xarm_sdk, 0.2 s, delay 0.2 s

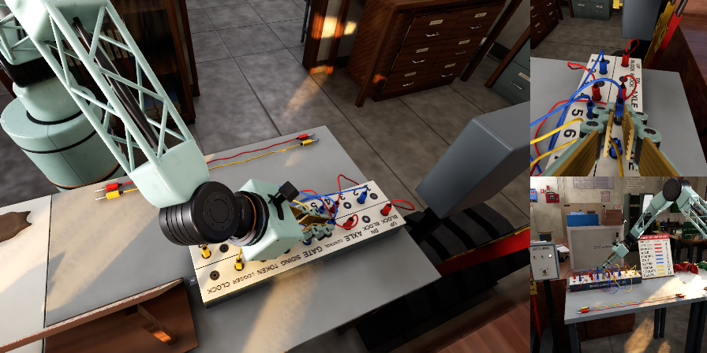R 624 -764 124, 76 4 -65, 0 -100 -5, 13. Base. Camera 361 -997 700, 27 56 -79, 93 -38 5
arm.set_servo_cartesian([624.4, -764.3, 124.3, -175.4, -49.3, -3.3])
arm.set_gripper_position(62)
base.move(0.0, 0.0, 0.0)

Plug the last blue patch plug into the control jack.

arm.set_servo_cartesian([625.0, -764.4, 98.0, -175.5, -49.2, -3.3])
arm.set_gripper_position(0)
base.move(-0.1, 0.0, 0.0)
